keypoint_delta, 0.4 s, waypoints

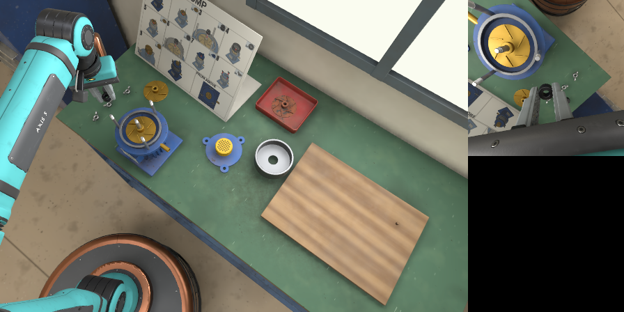R -317 720 449, -1 100 0, -96 -1 -27, 21. Camera 922, 2 93 37, 100 -2 0

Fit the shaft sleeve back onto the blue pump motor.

R574493447482500493522500504
